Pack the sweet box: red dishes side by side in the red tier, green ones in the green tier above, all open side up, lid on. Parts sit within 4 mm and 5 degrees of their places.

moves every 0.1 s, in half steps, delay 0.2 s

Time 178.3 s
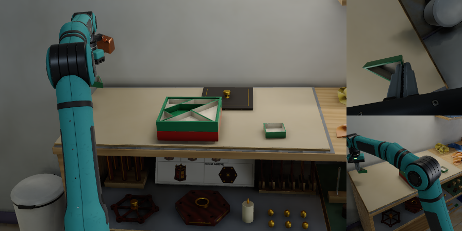C526 R414658668500600500409500542002

R615494429500460500500
R615496429500460500500
R613498428500460500500
R612500426500460500500
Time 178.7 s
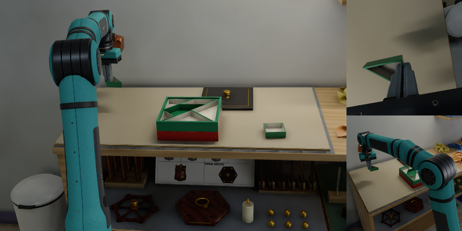C526 R435658655500600500402500518002

R612498426499460499500
R613496425500458497500
R616496425501458499500
R616496425500460500500
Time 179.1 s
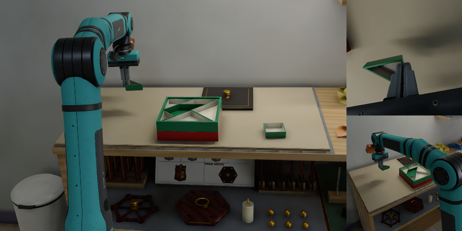C526 R451658645500600500400500498002

R617498427500460500500
R616496428499460499500
R615494429499460499500
R615494427499460499500
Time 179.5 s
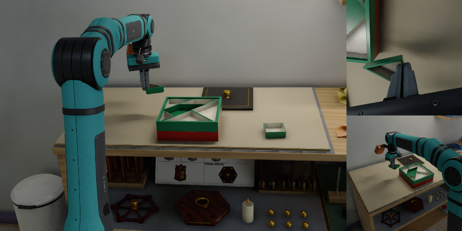C526 R472658632500600500404500472002

R616496425500460500500
R612498426500462500500
R602498433501464499500
R583508448500470497500
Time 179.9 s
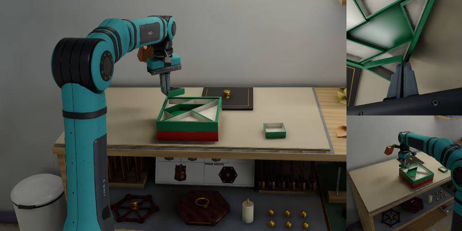C526 R491657620499600500413499451002

R561520463499478499500
R536528477499488499500
R519526488
hold
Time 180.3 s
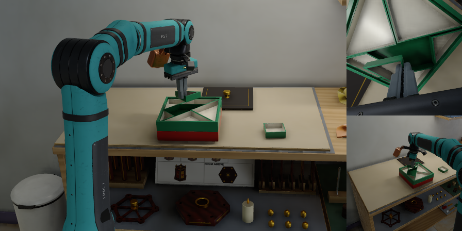C526 R500660615500600500419500441002

hold
R499500499
hold
R499498499
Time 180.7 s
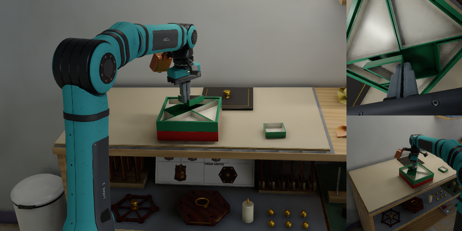C526 R501663614500600500420500441002

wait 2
R499502499
R499506499
R499510499
R499510499
R499508499
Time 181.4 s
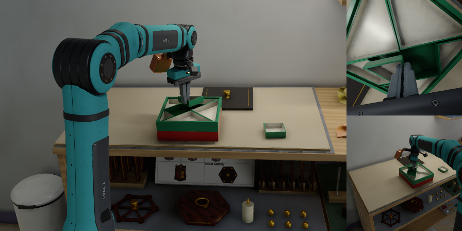C526 R501664614500600500420500441002

hold
hold
hold
hold
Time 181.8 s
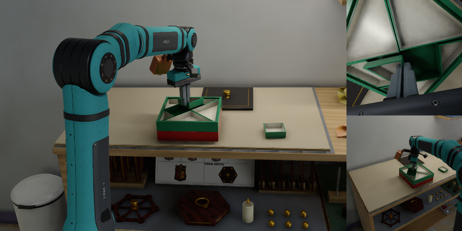C526 R501665614500600500420500441002

R500500497500502500500
R502500496
R502502496
hold
R500504497
R499506499
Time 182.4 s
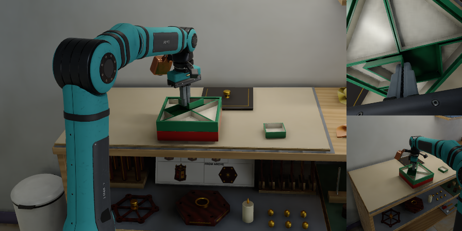C526 R501666614500600500419500441002

R499508499
R499510499
R499510499
R499512499
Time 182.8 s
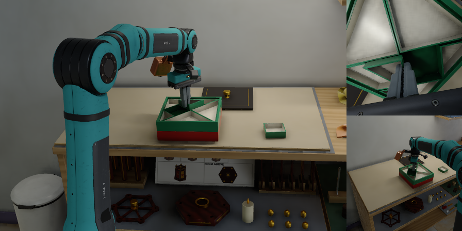C526 R501667614500600500419500441002

R499510499
R499508499
hold
hold
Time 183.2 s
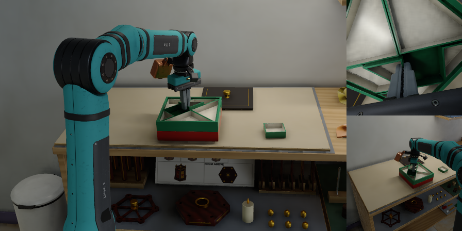C526 R501669614500600500419500441002

hold
hold
R503500500
R506502500
R507504502
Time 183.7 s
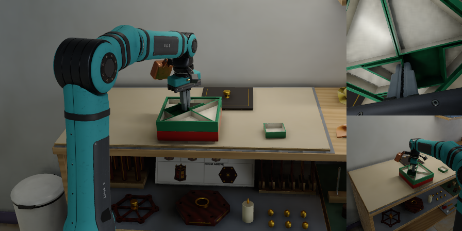C526 R501670614500600500419500441002

R507506502
hold
R503504500
hold
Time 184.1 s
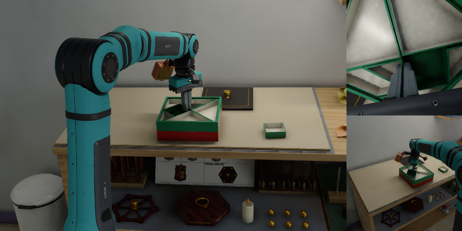C526 R502671614500600500419500441002

hold
hold
hold
R499498499500500500514
R499498499500500500510
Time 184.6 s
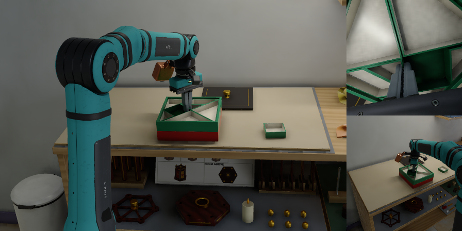C526 R502671615500600500419500441002

hold
hold
R500498497
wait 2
R499486499
R501474499
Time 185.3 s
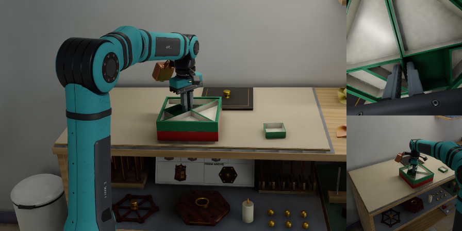C526 R502671614500600500419500441012

R503454497
R510442493500502500500
R539446483500510500500
R572458472500520500500
